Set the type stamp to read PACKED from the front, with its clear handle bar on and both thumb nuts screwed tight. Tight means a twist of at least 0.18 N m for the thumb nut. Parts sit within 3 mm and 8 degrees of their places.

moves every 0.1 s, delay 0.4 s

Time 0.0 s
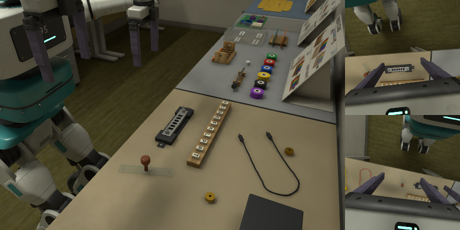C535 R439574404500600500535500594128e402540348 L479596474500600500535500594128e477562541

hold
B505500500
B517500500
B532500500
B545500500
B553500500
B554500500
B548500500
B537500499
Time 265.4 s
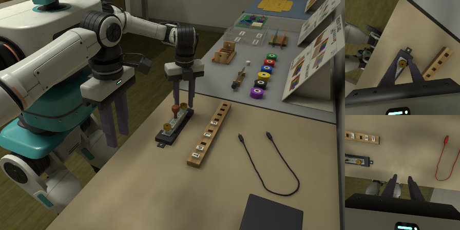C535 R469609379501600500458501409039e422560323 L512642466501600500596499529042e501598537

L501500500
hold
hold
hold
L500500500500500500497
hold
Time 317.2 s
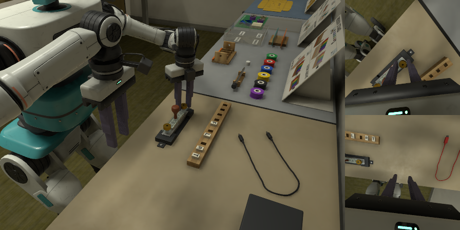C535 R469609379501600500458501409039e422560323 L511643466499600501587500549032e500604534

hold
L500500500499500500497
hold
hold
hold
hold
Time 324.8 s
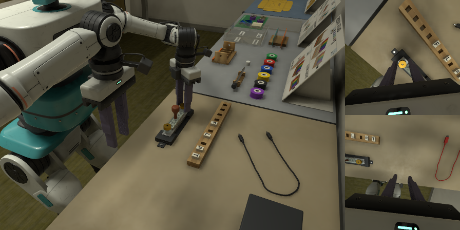C535 R469609379501600500458501409039e422560323 L512643467499600500551501414041e502598537

hold
hold
hold
hold
hold
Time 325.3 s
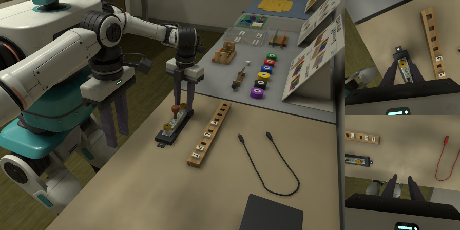C535 R469609379501600500458501409039e422560323 L512643467499600500581501441041e501599536

L500500501500500499493
hold
hold
L500500500500500501493
hold
L500500500500500500493
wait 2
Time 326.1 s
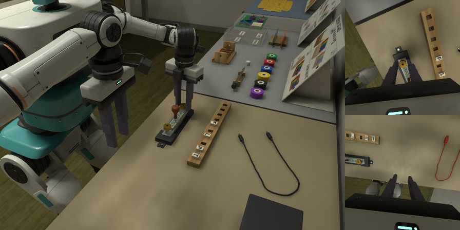C535 R469609379501600500458501409039e422560323 L512643467500600500581500441034e501599537

hold
L500500500500500500493
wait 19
L500500500500502500500
L500500500500506500500
L500500500500510500500
L500500500500511500500
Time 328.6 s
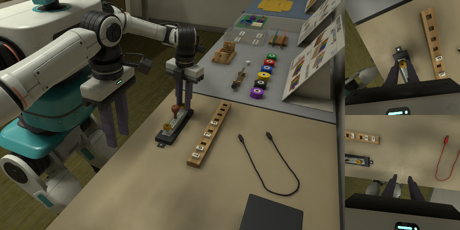C535 R469609379501600500458501409039e422560323 L512643467499600500581501441025e501599537

L500500500500510500500
L499500500500511500500
L499500500500510500500
L499500500500507500500
L500500500500505500500
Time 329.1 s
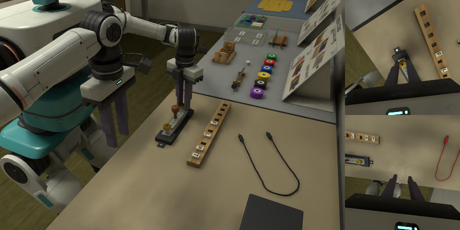C535 R469609379501600500458501409039e422560323 L512643467500600500573500431025e501599537

L500500500500504500500
L500500500500504500500
L499500500500505500500
L499500500500504500500
L500500500500504501500
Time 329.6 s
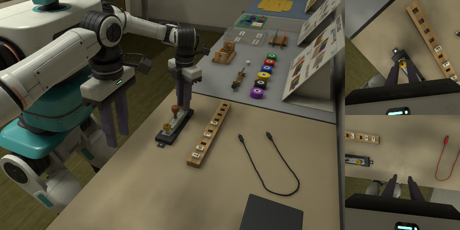C535 R469609379501600500458501409039e422560323 L512643467500600500562500422025e502598537

L500500500501505501500
L500500500500499499500
hold
hold
hold
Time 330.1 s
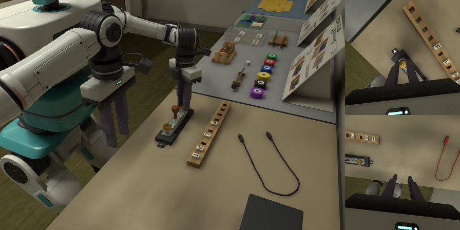C535 R469609379501600500458501409039e422560323 L512643467500600500557500418025e502598537

hold
L500500500500500500517
hold
hold
hold
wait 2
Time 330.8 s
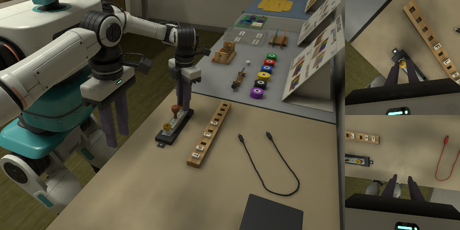C535 R469609379501600500458501409039e422560323 L512643467500600500557500418025e502598537

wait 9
L500500500500499500500
hold
L500500500500499500500
hold
hold
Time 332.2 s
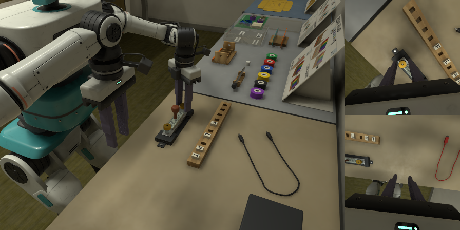C535 R469609379501600500458501409039e422560323 L512643467500600500557500418042e502598537

hold
hold
hold
hold
hold
L500500500500500500460
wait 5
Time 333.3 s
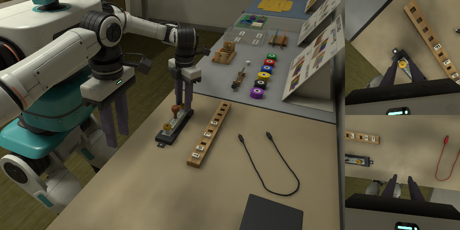C535 R469609379501600500458501409039e422560323 L512643467500600500558500419042e502598537

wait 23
L500500500500502500500
L500500500500506500500
L500500500500510500500
L500500500500512500500
L500500500500512500500
L500500500500511500500
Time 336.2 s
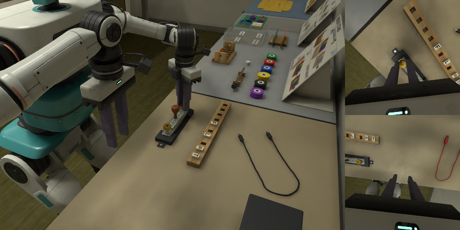C535 R469609379501600500458501409039e422560323 L512643467500600500557500418024e502598537

L499500500500510500500
L500500500500496500500
L500500500500493500500
hold
hold
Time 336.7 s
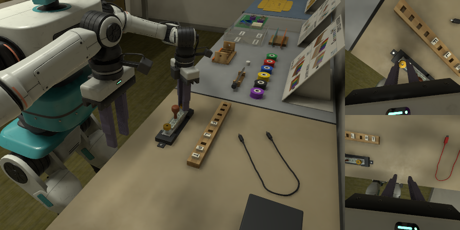C535 R469609379501600500458501409039e422560323 L512643466500600500542500409024e502597537

hold
L501500500500499500517
hold
hold
hold
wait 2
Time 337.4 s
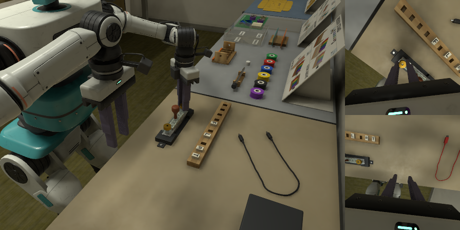C535 R469609379501600500458501409039e422560323 L512643467500600500544500410024e502598537

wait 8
L500497500
L500492500e503491501
L500486500e506483501
L500480500e507479502
L500474501e507473502
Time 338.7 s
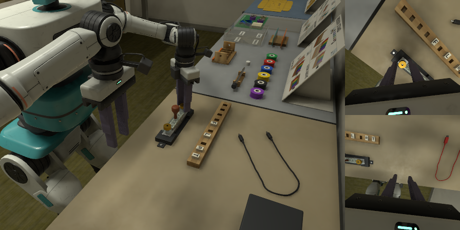C535 R469609379501600500458501409039e422560323 L512643467500600500545500410041e502598537

L500470504e506468504
L500470509e502467509
L500471514500500500540e498469514
L500475520500500500540e493471520
R500500500500500500540 L500480524500500501540
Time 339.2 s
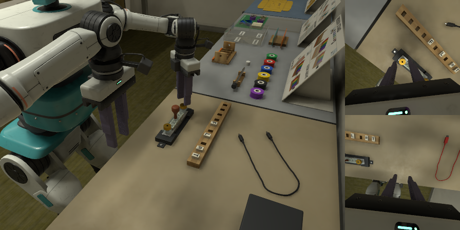C535 R469609379501600500458501409039e422560323 L512635467500600500544500410041e505588538

R500500500500500500540 L501481526500500501540e488485522
R500501500500500500540 L501481527500500500540e486486523
R500499500500500500540 L501480527500500500534e484485521
R500499500500500500540 L502481526
R500501500500500500540 L502484522
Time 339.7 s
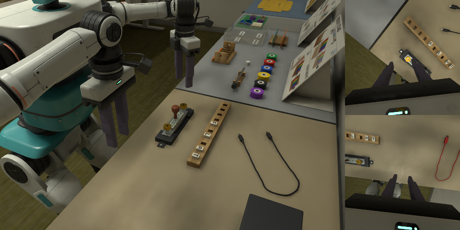C535 R469609379501600500458501409039e422559323 L512620474501600500545500410065e502573547

R500500500500500500540 L501486518
R500500500500500500540 L500490513
R500500500500500500530 L501494508
L501497504
hold
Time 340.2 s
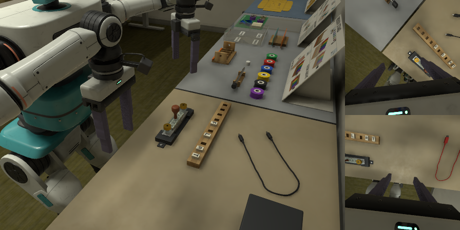C535 R469609379501600500458501409079e422560323 L513609490500600499544499410128e494567558

hold
hold
hold
hold
hold
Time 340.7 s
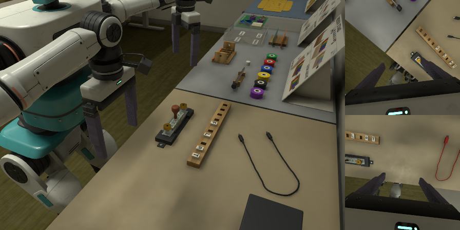C535 R469609379501600500458501409128e422560323 L513606494500600500545500410128e492566560

hold
hold
hold
hold
hold
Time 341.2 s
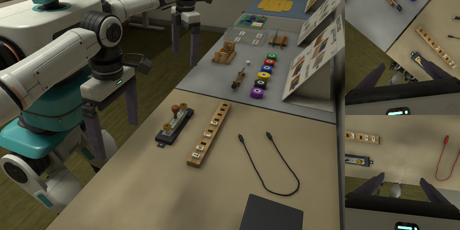C535 R469609379501600500458501409128e422560323 L513606494500600500545500410128e492566560

hold
hold
hold
hold
hold
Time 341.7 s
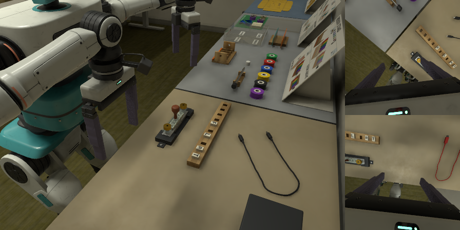C535 R469609379501600500458501409128e422560323 L513606494500600500545500410128e492566560

done
